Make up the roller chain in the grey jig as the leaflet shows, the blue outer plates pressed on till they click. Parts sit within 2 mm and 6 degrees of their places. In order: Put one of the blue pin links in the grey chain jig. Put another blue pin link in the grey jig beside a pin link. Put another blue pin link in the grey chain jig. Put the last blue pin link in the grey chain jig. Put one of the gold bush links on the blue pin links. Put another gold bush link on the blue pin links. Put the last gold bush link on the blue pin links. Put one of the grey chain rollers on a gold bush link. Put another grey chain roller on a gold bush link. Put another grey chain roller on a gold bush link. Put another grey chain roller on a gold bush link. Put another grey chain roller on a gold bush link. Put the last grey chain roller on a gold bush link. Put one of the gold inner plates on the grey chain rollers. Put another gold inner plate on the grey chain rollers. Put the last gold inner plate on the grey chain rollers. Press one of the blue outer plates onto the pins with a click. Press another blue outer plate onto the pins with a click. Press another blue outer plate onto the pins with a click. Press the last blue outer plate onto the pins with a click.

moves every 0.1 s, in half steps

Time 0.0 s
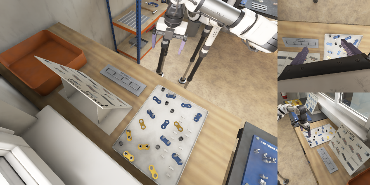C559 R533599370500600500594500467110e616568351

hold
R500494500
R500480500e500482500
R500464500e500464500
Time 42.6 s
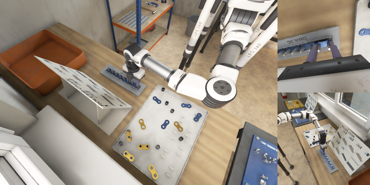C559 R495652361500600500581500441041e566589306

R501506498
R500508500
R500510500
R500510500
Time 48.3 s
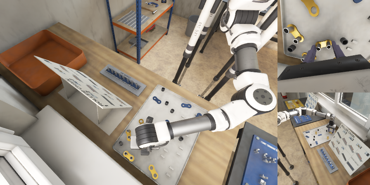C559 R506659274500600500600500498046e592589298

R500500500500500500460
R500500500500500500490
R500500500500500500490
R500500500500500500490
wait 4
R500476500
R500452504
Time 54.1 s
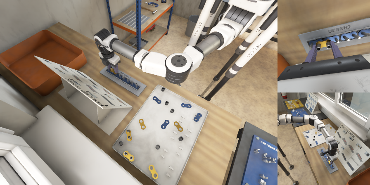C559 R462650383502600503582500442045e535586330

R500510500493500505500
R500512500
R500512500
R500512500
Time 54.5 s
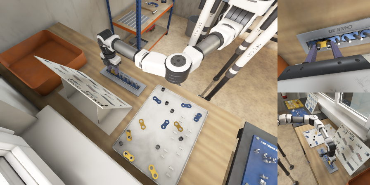C559 R462652383500600500582500442045e535586330

R500510500
R500510500
R500512500
R500510500
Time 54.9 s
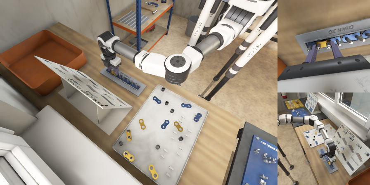C559 R462655383500600500582500442045e535587331

R500508500
hold
R500502500
hold
hold
R500502500500500500514
R500502500500500500508
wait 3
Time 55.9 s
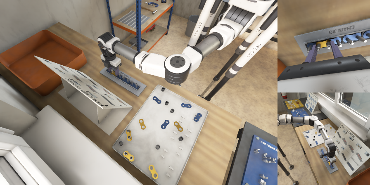C559 R462655383500600500582500442045e535588331

hold
hold
hold
R500488500
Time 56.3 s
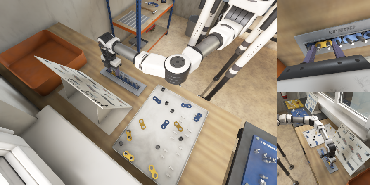C559 R462656383500600500582500442053e535588331

R500464500
R509446487e511482483
R524440463499500502500
R540454435496500503505
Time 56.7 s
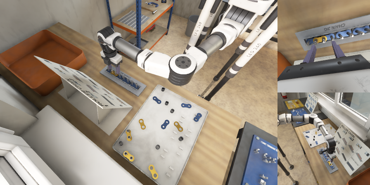C559 R465645378499600499582501442053e538584327

R555476414494500504500
R563494402491500504500
R566500397491498504500
R565500398491498504500
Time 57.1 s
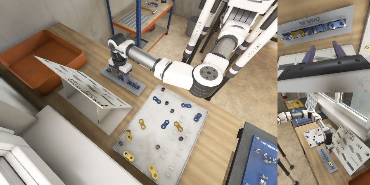C559 R478643358495600493582500443058e553581313

R565502398493500505500
R565500398493500505500e597498451
R566500397491500504500
R565500398491500504500
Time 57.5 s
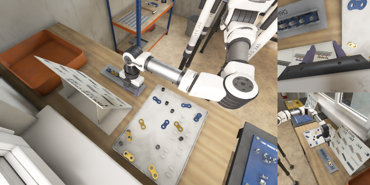C559 R492644337491599488582500442058e573580302

R565500398491500504500
R564500396491498504500
R559500393491500504500e596492484
R545498388491500504500e589496489
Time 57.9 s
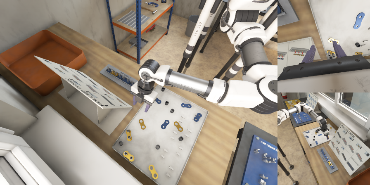C559 R504643315487597482582500442058e594577297

R531498386493500505500e570498495
R511498382491498504500e544494498
R491500381491498504500e516496499
R469500385491500504500e491500500
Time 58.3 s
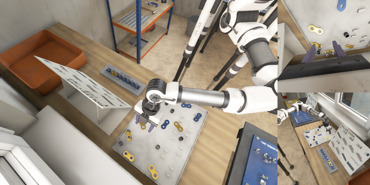C559 R505643291484596476582500443058e604576296

R452498391492500507500e468506502
R439500399492500507500e453508503
R431504407490500506500e436510506
R441516430491500504500
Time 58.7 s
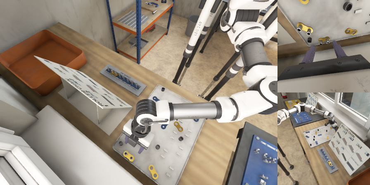C559 R492644270480594471582500443058e595578296

R466526465
R488530492
R497518501
R499508502
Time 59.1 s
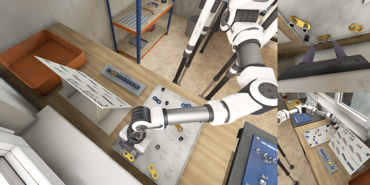C559 R490648268479593470582500443058e591581297

hold
hold
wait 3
R500510496
R499522493499502502500
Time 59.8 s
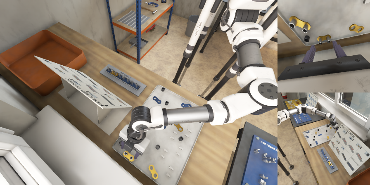C559 R490649268479593470582500443058e591581297

R496532489
R495536488502502501500
R493532487
R493526492
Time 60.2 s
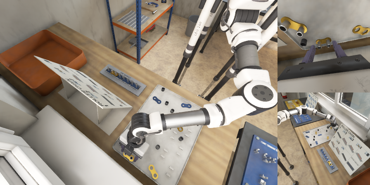C559 R489656265478593471581501442058e589585298

R496516495
R499508497
hold
hold
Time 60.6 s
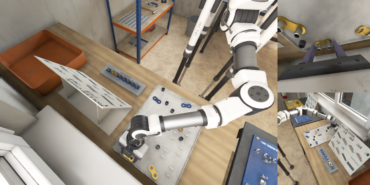C559 R488658265478593471581501442058e588586298

R500500500500500500460
R500500500500500500460
R500500500500500500460
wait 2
R500500500500500500460
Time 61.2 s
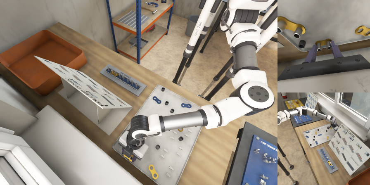C559 R488658265478593471581501442045e588586298

R500500500500500500490
R500500500500500500490
R500500500500500500490
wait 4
R504478506
R510454516
R520428535
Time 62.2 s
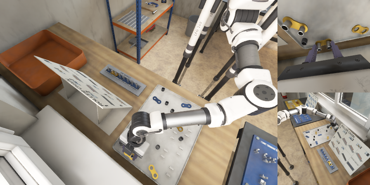C559 R490652267478593470581501442045e590583298

R530420556
R539434578502500496500e547468492
R541460595505500496500e543480495
R542482607
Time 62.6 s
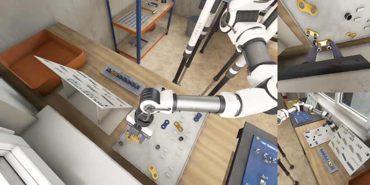C559 R498641284479593471581500442045e599576296

R542494611504500497500
R540500615505500496500
R533502616506500496500e504500500
R521504618506500496500e488510501
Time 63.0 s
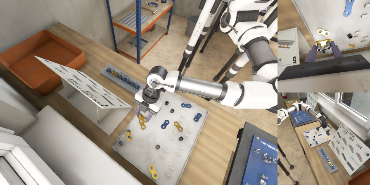C559 R506640307481595474581500442045e603575296

R508504621
R492502622505500496500
R480502620505500496500
R463500613505500496500
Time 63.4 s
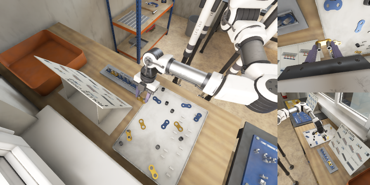C559 R504641331483596476581500442045e592576297

R451500610504500497500
R438500603505500498500e389516533
R432500598e390514540
R427500595505500498500e392516548
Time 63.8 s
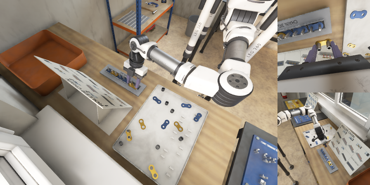C559 R491641352485597479582500442045e570578303

R427498595
R428504593504500497500
R434510585
R454518560503502499500
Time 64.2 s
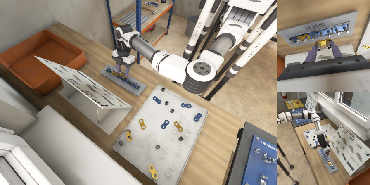C559 R477642371487597481582499442045e549580316

R475522532
R490518511502500501500
hold
R500502500
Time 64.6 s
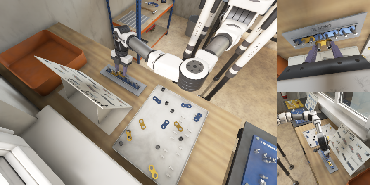C559 R475645373487597482581500442045e545581319

R500500500
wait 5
R502502501
R502506501
R502510501
R500510500
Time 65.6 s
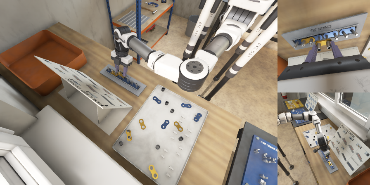C559 R475646373487597482581500442045e545582319

R498508499
R497508496
R498506499
R502504501
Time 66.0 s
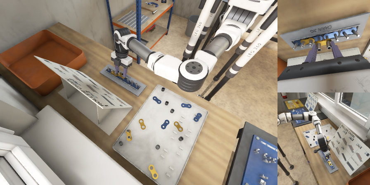C559 R475648373487597482581500442045e545583319

hold
R503502504
R503502504496500503500
R501504503489500508500
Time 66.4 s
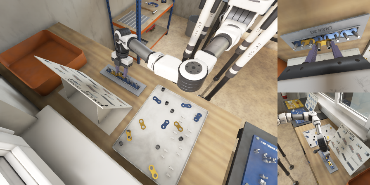C559 R475648374486597481582500442045e545583320

R502504501483500512500e492500507
R500506500483500512500
R500510500487500509500
R500510500
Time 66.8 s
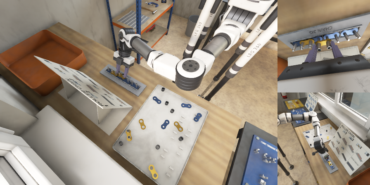C559 R475650374479593470581500442045e543583321

R500510500
R500512500
R500512500
R500512500
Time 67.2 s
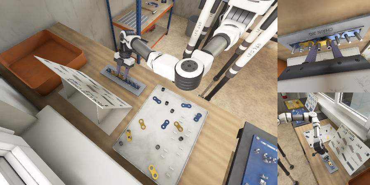C559 R475652374478593470581500442045e543584321

R500512500
R500510500
R500508500
R500508500
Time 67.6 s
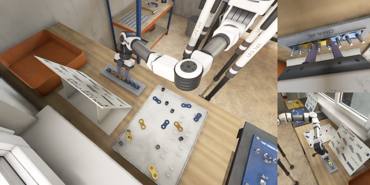C559 R475654374478593470581500442045e543585322

hold
R500502500
hold
hold
R500502500500500500514
R500502500500500500508
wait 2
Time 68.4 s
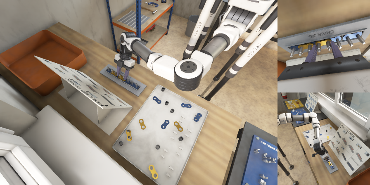C559 R475655374478593470581500442050e543585322

hold
hold
R500486500
R500464500
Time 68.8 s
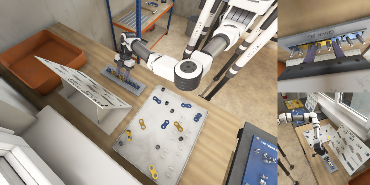C559 R475654374478593470581500442053e543585322

R507446486500502500500
R518442460500506500500
R533456431500514500505
R542476409500522500500e594482429
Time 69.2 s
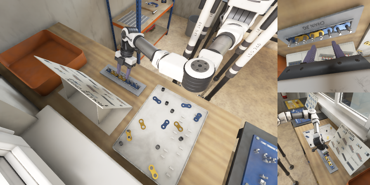C559 R479644367477593471579500438053e550578315

R548494397500526500500
R550500393500526500500
R552500394500526500500
R552500394500528500500
